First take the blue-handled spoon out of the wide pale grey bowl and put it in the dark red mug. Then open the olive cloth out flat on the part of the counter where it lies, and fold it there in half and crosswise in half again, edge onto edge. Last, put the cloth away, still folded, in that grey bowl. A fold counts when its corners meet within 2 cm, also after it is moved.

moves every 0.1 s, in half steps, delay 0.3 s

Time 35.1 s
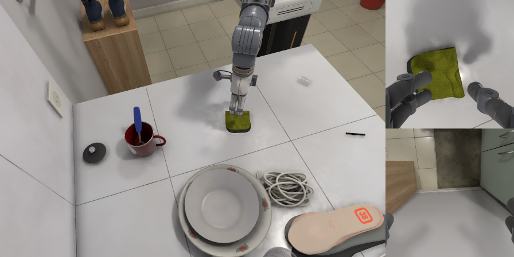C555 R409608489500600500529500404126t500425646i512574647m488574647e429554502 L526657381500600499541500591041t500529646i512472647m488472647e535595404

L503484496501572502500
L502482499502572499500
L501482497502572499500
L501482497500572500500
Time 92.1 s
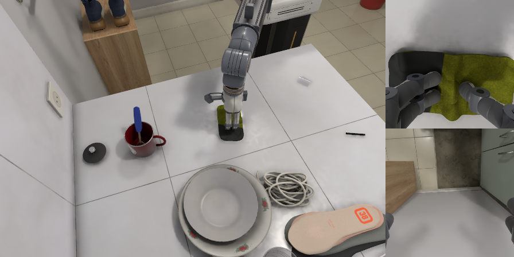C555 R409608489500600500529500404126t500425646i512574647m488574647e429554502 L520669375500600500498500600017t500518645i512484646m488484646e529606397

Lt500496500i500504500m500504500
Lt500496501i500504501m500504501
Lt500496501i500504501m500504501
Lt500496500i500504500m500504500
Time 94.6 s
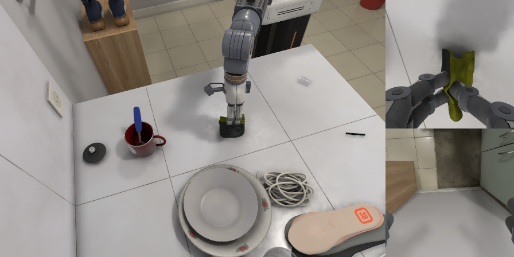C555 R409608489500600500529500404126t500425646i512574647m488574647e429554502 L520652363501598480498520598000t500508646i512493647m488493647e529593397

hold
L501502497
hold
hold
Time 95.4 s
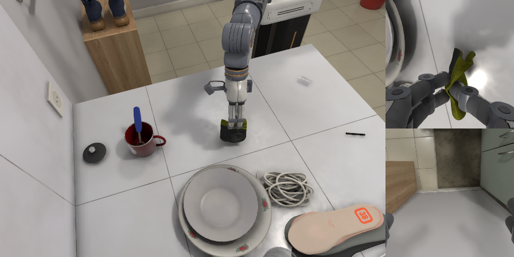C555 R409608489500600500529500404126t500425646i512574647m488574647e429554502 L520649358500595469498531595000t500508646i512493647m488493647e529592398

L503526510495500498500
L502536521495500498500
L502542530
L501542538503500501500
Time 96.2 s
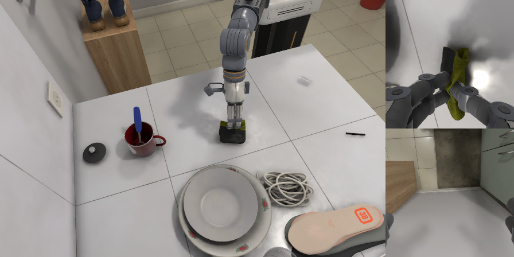C555 R409608489500600500529500404126t500425646i512574647m488574647e429554502 L520658365501595468499532595000t500508646i512493647m488493647e529600407

L500526522534500501500
L501520515530500501500
L503514510522500500500
L502508504513500500500
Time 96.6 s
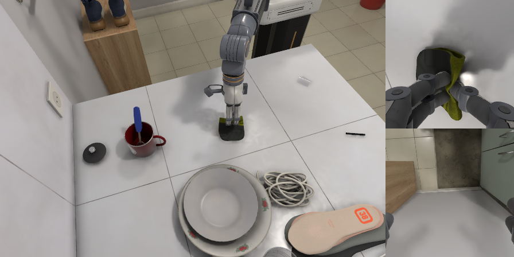C555 R409608489500600500529500404126t500425646i512574647m488574647e429554502 L520665373501599487498513599000t500508646i512493647m488493647e529603402

hold
hold
hold
Lt500490495i500508496m500508496
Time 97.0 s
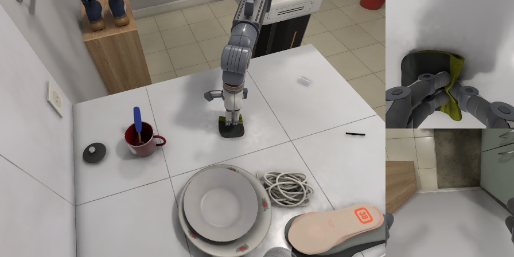C555 R409608489500600500529500404126t500425646i512574647m488574647e429554502 L520667375501600500499500600000t500508646i512493647m488493647e529604397

Lt500502498i500496499m500496499
Lt500516499i500484499m500483499
Lt500521500i500481500m500482500
Li500483500m500482500
Lm500490500
hold
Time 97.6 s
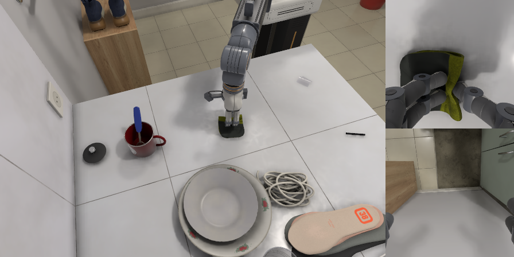C555 R409608489500600500529500404126t500425646i512574647m488574647e429554502 L520667375501600500499500600022t500520645i512482646m488482646e529604397

hold
hold
hold
hold
hold
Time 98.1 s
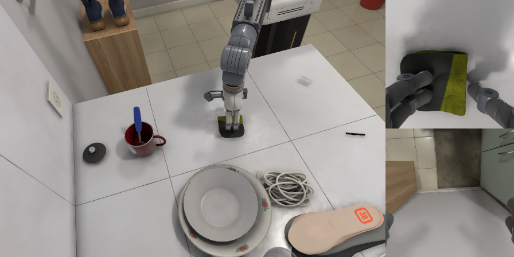C555 R409608489500600500529500404126t500425646i512574647m488574647e429554502 L520667375501600500499500600041t500529646i512472646m488472647e529604397

L502494499
L502480499
L502466499501510502500
L502458499501528502500
L501460497500548500500
L501470497500562500500
L501478497500570500500
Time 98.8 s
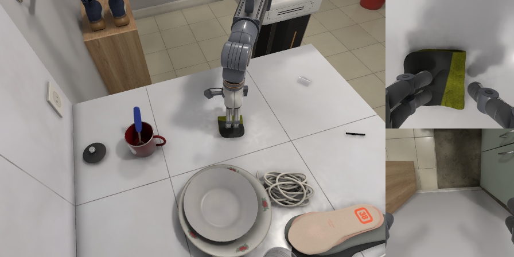C555 R409608489500600500529500404126t500425646i512574647m488574647e429554502 L520662375500600500503500600041t500529646i512472646m488472647e529599397

L503482496500574500500
L501482497500574500500
L501482497500572500500
L501482497500572500500
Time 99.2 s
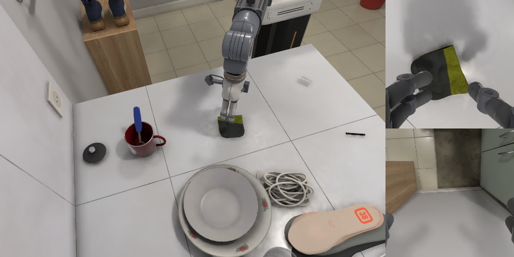C555 R409608489500600500529500404126t500425646i512574647m488574647e429554502 L520655375500600500546500589041t500529646i512472646m488472647e529594397

L501482497502574499500
L501482497502574499500
L501482497500572500500
L503486496500560500500
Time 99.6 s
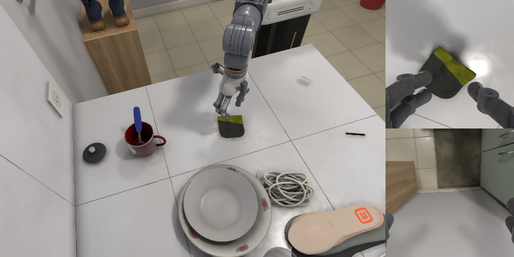C555 R409608489500600500529500404126t500425646i512574647m488574647e429554502 L520651375500600499584501554041t500529646i512472646m488472647e529591397

L503490496500542500500
L501496497500524500500
L502500499500510500500
hold
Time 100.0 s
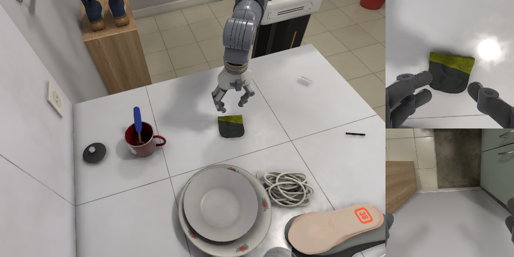C555 R409608489500600500529500404126t500425646i512574647m488574647e429554502 L520648374500600500600500510041t500529646i512472646m488472647e529588396

hold
hold
L503532489
L506564481500498500500
L507584478502496499500
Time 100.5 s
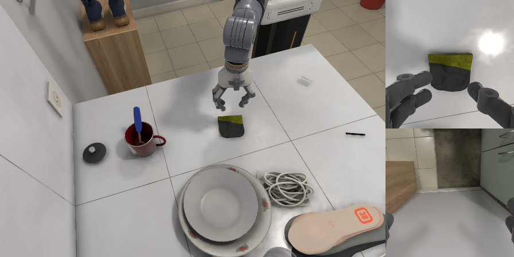C555 R409608489500600500529500404126t500425646i512574647m488574647e429554502 L520647374500600500600500503041t500529646i512472646m488472647e529588396

L505582484
L504564491
L504544495
L504528498
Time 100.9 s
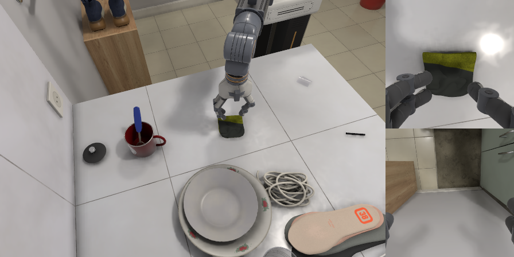C555 R409608489500600500529500404126t500425646i512574647m488574647e429554502 L521660371500600501600500504041t500529646i512472646m488472647e529600393

L502518499
L500510500
hold
hold
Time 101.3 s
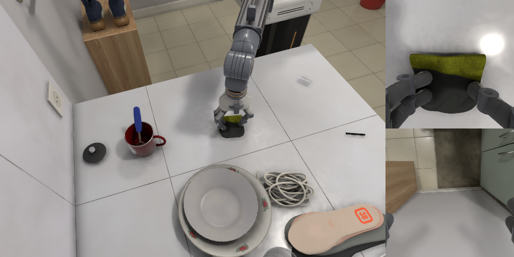C555 R409608489500600500529500404126t500425646i512574647m488574647e429554503 L521668371500600501600500504041t500529646i512472646m488472646e530605392

Lt500495500i500503501m500504501
Li500504501
Lt500495500i500504500m500505500
Lt500495500i500505500m500506500
Lt500495500i500505500m500506500
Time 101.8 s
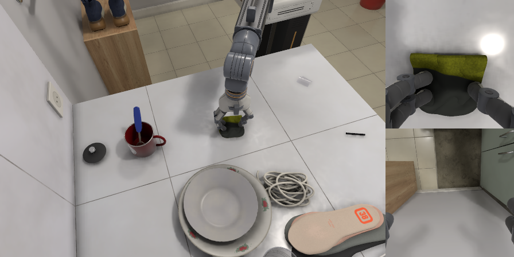C555 R409608489500600500529500404126t500425646i512574647m488574647e429554502 L521668371500600500600500504038t500528646i512473647m488473647e530605393

Lt500495500i500505500m500505500
Lt500495500i500505500m500505500
Lt500495500i500505500m500505500
Lt500495500i500505500m500505500
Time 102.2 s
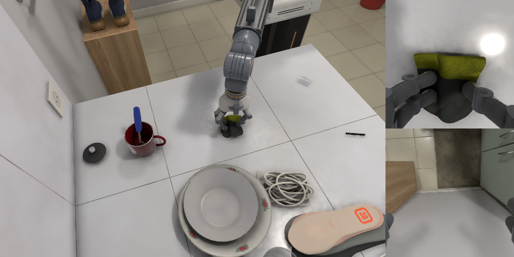C555 R409608489500600500529500404126t500425646i512574647m488574647e429554502 L521668371500600500600500504026t500522646i512478647m488479647e530605393

Lt500495500i500505500m500505500
Lt500495500i500504500m500505500
L501508497t500495500i500504500m500505500
L501506497t500495500i500504500m500505500
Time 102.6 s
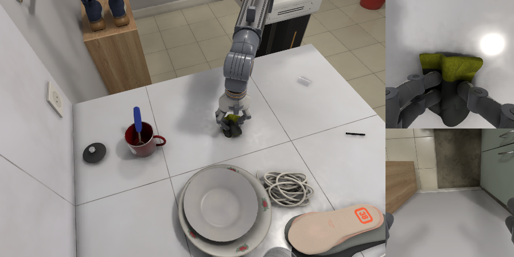C555 R409608489500600500529500404126t500425646i512574647m488574647e429554502 L521668371500600500600500504015t500516645i512484646m488484646e530605393

Lt500495500i500504500m500505500
L502506499t500495500i500504500m500505500
Lt500499500i500505500m500505500
Li500505500m500506500
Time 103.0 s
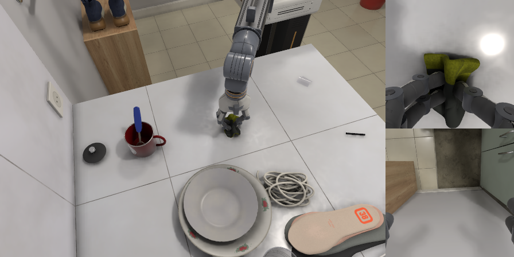C555 R409608489500600500529500404126t500425646i512574647m488574647e429554502 L521668371500600500600500504005t500511646i512489646m488490647e529605392

Lt500500499i500506499m500502499
Li500507499
Li500507499
L504506498t500497499i500502499m500502499
Lt500489495i500507496m500509496
Lt500480491i500514493m500515494
Lt500476487i500519491m500519491
hold
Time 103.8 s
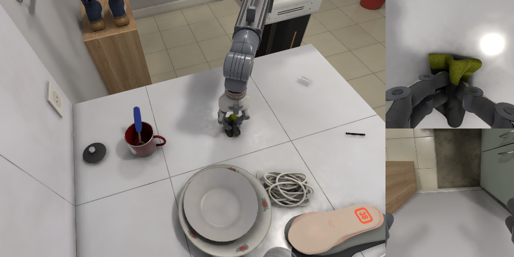C555 R409608489500600500529500404126t500425646i512574647m488574647e429554502 L521668371500600500600500504004t500512646i512492647m488491647e530605392

Li500518491
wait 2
L502496499499500498500
L500488500500500496500
L500476500500498487500
L504470498502498477500
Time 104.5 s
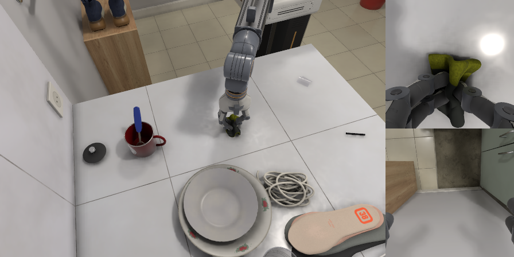C555 R409608489500600500529500404126t500425646i512574647m488574647e429554502 L521668371501600500600499505001t500511645i512493646m488493646e529605392

L506474499502500470500
L508484498501500463500
L509492500501500459500
L509496500502500456500
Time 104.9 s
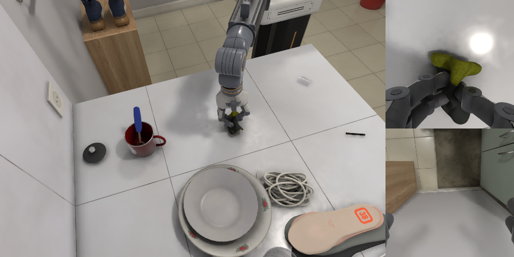C555 R409608489500600500529500404126t500425646i512574647m488574647e429554502 L522663371515599501599485505000t500511645i512493646m488494646e523601392

L511498499503500458500
L508498498502500461500
L508498498502500470500
L506500499502500481500
